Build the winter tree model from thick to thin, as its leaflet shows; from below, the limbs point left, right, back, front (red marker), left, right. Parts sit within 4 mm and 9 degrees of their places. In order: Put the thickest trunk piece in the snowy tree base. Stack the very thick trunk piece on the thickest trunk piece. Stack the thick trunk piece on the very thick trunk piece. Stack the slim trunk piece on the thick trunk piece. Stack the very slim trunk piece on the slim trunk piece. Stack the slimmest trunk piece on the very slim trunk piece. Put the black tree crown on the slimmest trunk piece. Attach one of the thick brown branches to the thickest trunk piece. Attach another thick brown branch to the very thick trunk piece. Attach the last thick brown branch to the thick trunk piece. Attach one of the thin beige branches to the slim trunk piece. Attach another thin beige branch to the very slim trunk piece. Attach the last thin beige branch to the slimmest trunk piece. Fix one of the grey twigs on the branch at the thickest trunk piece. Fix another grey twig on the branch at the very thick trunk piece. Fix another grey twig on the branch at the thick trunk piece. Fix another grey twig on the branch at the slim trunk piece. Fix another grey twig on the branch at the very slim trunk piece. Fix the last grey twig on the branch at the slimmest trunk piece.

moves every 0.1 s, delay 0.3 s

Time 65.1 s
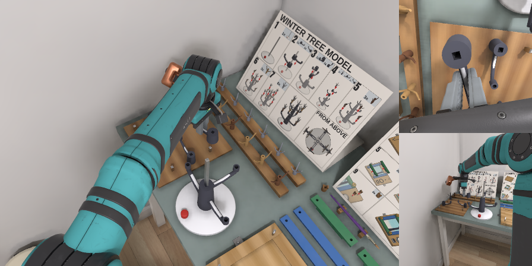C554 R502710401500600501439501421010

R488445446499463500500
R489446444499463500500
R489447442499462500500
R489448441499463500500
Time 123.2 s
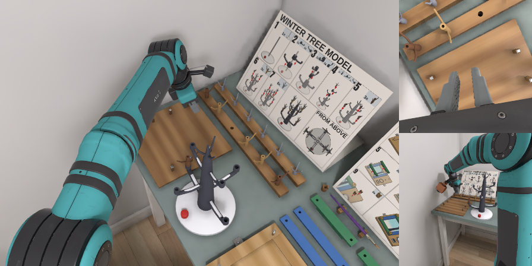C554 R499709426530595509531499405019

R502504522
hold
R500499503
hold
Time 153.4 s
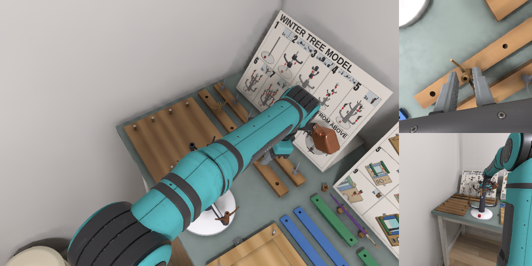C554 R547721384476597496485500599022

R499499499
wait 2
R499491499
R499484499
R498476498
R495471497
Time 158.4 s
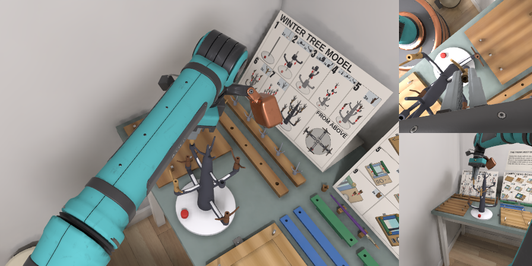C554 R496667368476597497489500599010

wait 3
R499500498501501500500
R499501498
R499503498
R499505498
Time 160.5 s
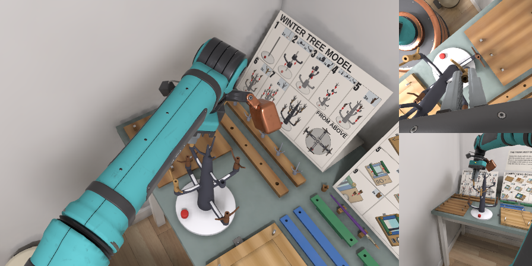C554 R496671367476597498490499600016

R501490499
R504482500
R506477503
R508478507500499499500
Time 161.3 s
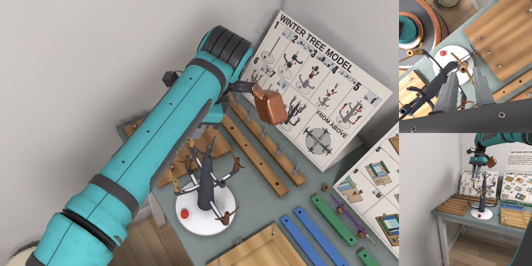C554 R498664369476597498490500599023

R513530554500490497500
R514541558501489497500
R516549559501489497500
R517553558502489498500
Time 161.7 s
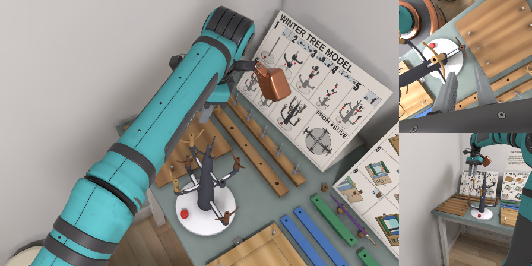C554 R502666382480598494481502598026

R517556558502489498500
R517558558502489498500
R516558559502489498500
R516557559503489498500
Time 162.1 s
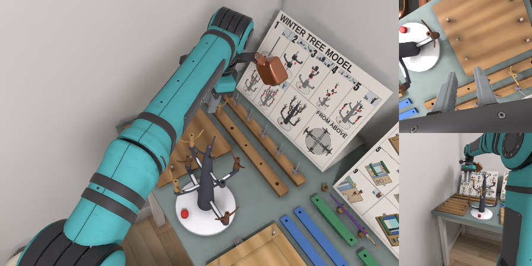C554 R508681401483598492469502595026

R515553557503490498500
R514549552503491498500
R512539542502493499500
R509528530502495499500
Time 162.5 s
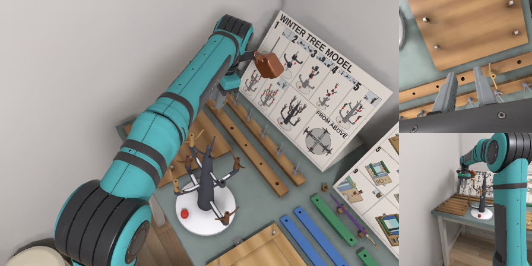C554 R514700421486599492457501590026

R505516516
R502506507
hold
hold
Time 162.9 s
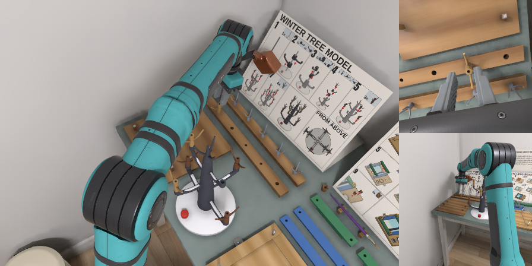C554 R518713434488599492450500587026

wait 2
R499508498
R498517497
R497523496
R496522496
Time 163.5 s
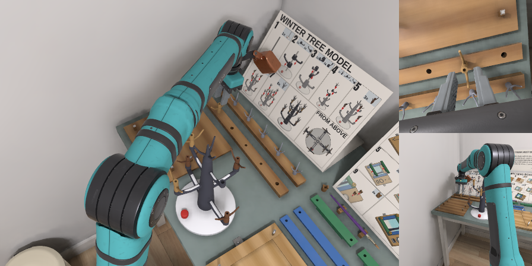C554 R518714435488599493450500586026

R497515497
hold
hold
R499500499500499500474
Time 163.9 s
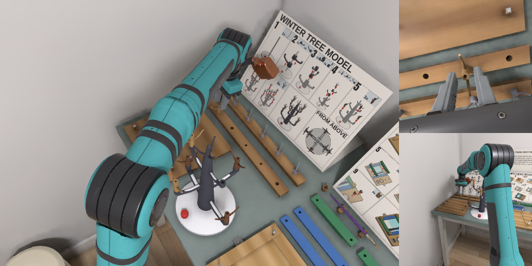C554 R518721435488599493450500586026

hold
hold
hold
hold
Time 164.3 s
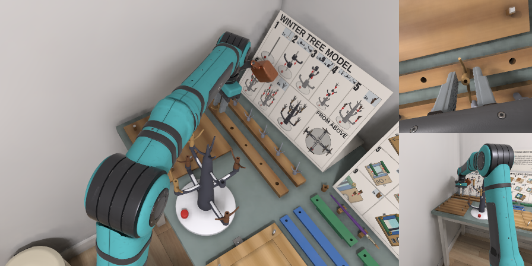C554 R517723434488599493450500586014

hold
R500491499
R500483498
R500476496
R499474493
R500471485
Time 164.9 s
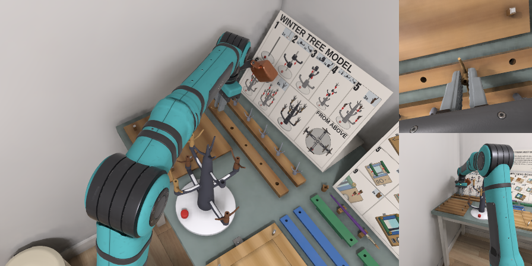C554 R517723434488599493449500586011

R500467475501500500500
R500459460
R500453448502501499500
R499449439502501499500
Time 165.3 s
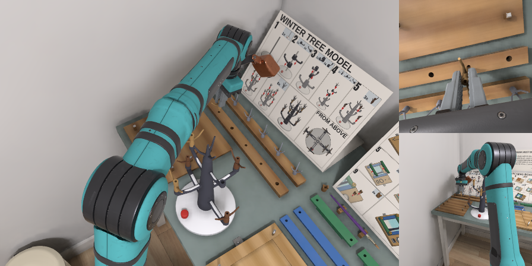C554 R518715433488599493449500586011

R499449433
R499450431501501499500
R500451431501501499500
R501452429
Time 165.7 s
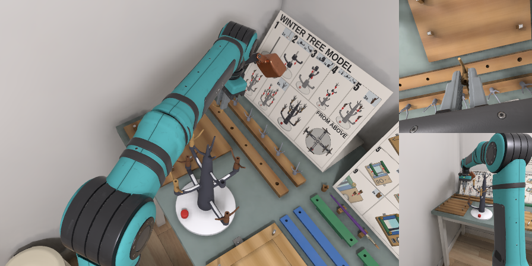C554 R518702418488599495450498586011

R503454428
R504458426500501500500
R505461426
R503465427499501499500
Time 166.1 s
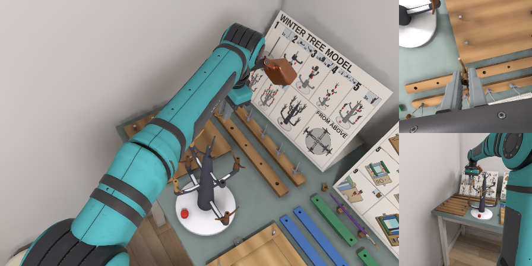C554 R518686396489599497451497587011

R501467428
R498467428498501499500
R495465429498501500500
R489466434497502501500
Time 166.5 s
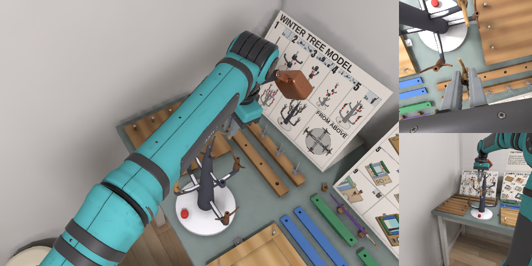C554 R519673373489599498452496587011

R484468441
R482475454497502502500
R484483467
R489495481
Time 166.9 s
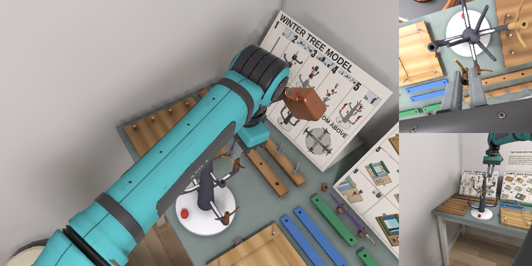C554 R518663350489599497453498588011

R493503490
R496505495
hold
hold
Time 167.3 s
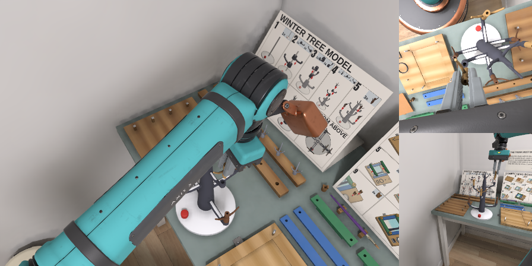C554 R513657338488599495454499589011

hold
R500499499500501500500
R499500500500503500500
R499500500500506500500
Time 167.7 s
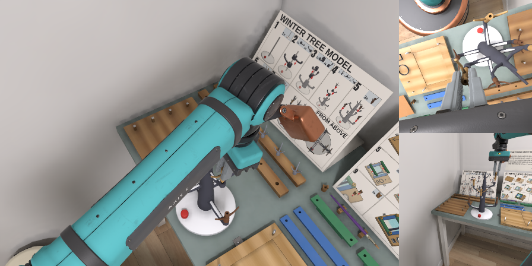C554 R512658337487599494454499589011

R499500500499507500500
R499500499499508500500
R499500499499509500500
R499501499500508500500
R500502499500506500500
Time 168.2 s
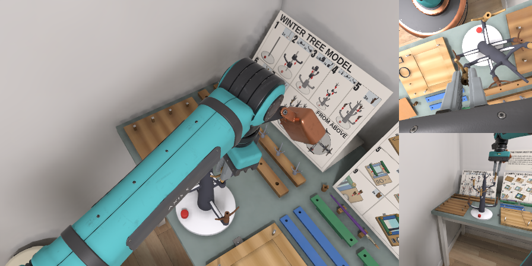C554 R512658337487599494459500591011

R500504499
R500505499
R499506499
R499506499
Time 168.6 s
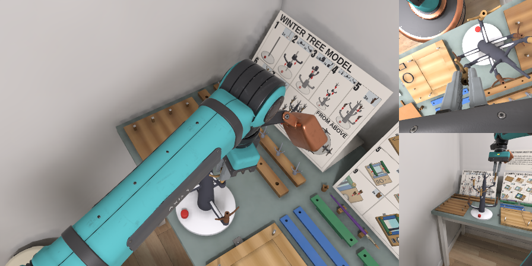C554 R512659337486599495467500594011

R499506499
R499505499
hold
R499500499
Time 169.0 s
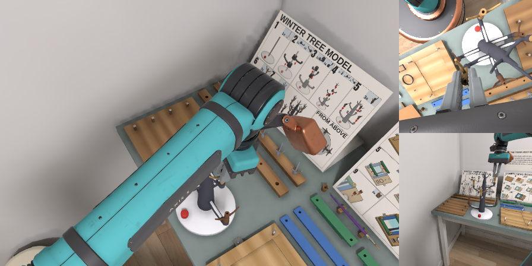C554 R512661337486599495468500595011

hold
hold
R500500500
R500500500500500500515
hold
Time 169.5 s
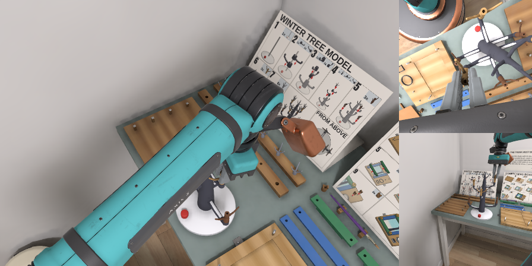C554 R512662337486599495468500595011

hold
hold
R500498499
R501490499
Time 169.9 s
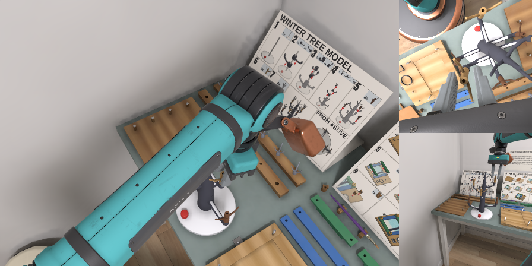C554 R512663337486599495468500595026

R502482500
R503477501500499500500
R504478503500497500500
R506482509500492501500
R508488516499487501492
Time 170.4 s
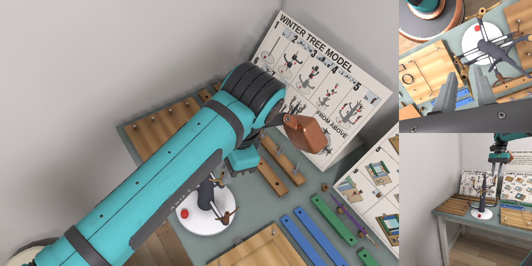C554 R513659338486599495468500595026

R510496527499478502500
R511504535498471502500
R512513541498464502500
R512520545498460502500
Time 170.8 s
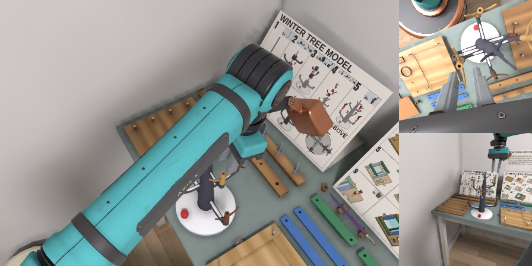C554 R515654341486599493459501591017

R511528547498456503500
R510535548497454502500
R509539549496452502500
R509541549496452501500
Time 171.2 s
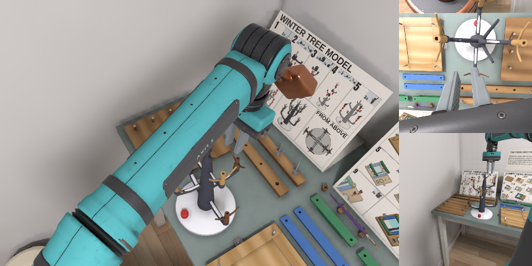C554 R519659355488598485427501568018

R509540549496452501500
R509539550497452501500
R510539550497452500500
R511539549497451499500
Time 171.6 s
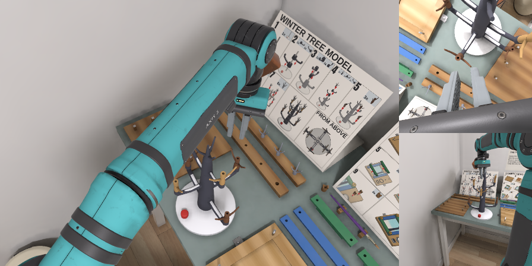C554 R523671371497597476402502520018

R512540550497451499500
R511539551497451498500
R513540551497452498500
R513540550497452497500
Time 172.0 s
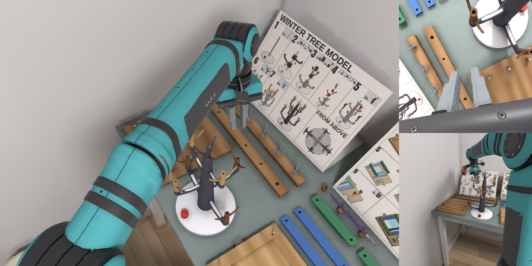C554 R526685387510596474406501466018

R513540551498452497500
R512539552498452497500
R511538550499454496500
R510536546500458496500
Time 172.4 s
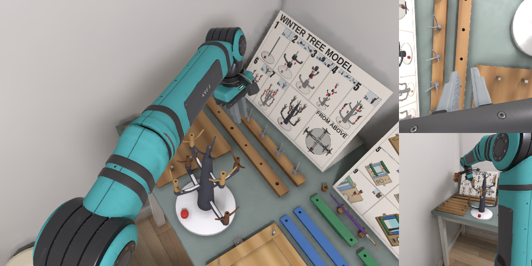C554 R531698404525595480437500422018

R507529537500466497500
R504521527500475498500
R502512516501485499500
R501505507
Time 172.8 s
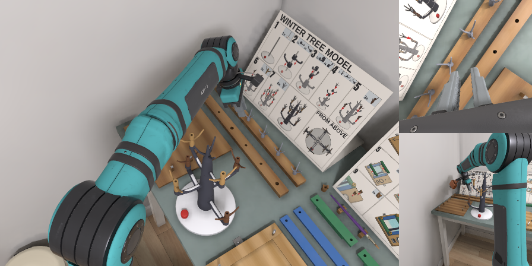C554 R535711420536593494483500401018

hold
hold
R499499499500500500500
R499498499
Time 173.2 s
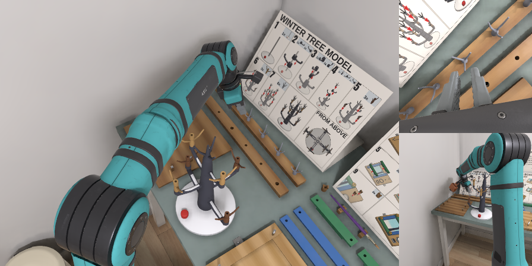C554 R536715426537593500500500400018

hold
R501503499
R504512499
R507519500
R509522500
R507518500
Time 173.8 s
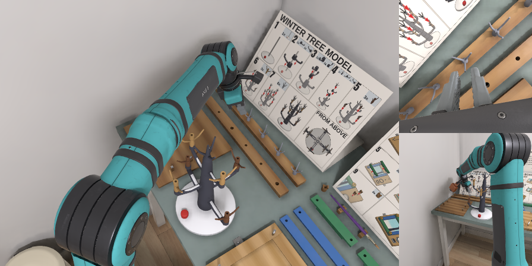C554 R536716426537593500501500400018

R504511500
hold
hold
R500499499500500499482
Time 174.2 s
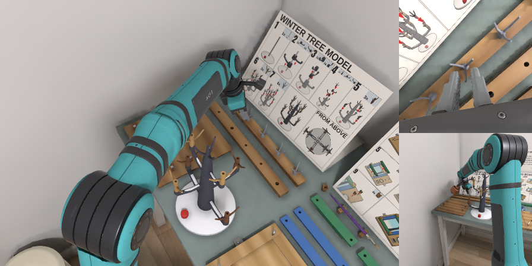C554 R539723426537593500501500400018

hold
hold
R499498499
hold
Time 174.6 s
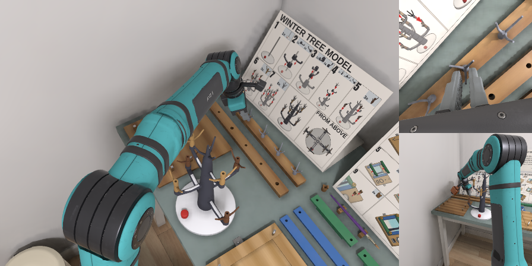C554 R539724426537593500501500400003

hold
R499490500
R498482499500501500500
R496478496500504500500
R492479491500510500500
R485480483500520500500
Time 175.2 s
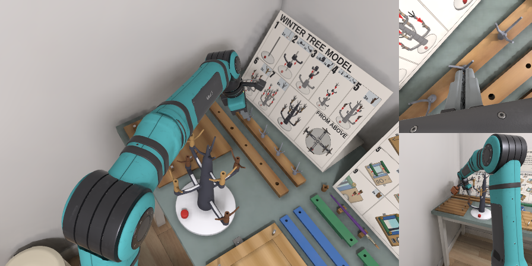C554 R539723426538593500501500400003

R478480474500530500500
R472477465500540500500
R468474460500546500500
R465473458500550500500
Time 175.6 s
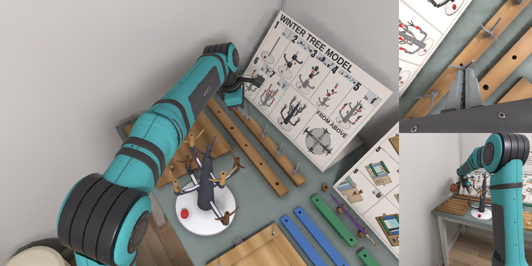C554 R536716423537593495487500401003

R462473459499551501500
R460474459499552501500
R459474460499552501500
R459475459499552501500
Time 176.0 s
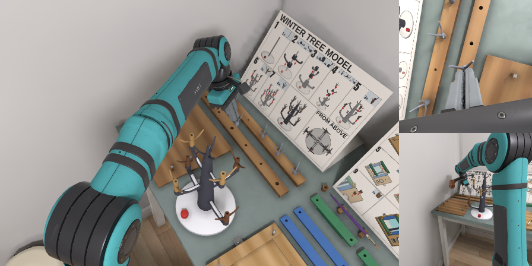C554 R526709411530593479440501420003

R459476458499552501500
R459475457500552500500
R459475457500551500500
R462477459500548500500
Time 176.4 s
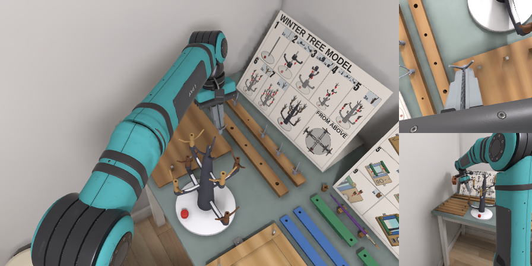C554 R514701398513593465406500466003

R467480463499543500500
R473486469499536501500
R478492476499529500500
R485500483499519500500
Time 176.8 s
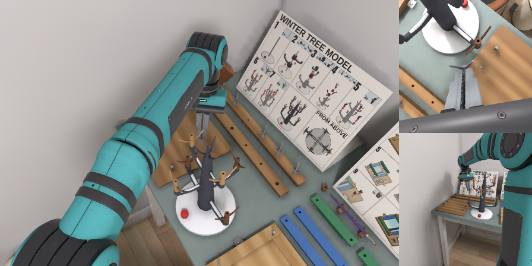C554 R501693385493593464402501521003

R491506489499511500500
R495507494
hold
hold
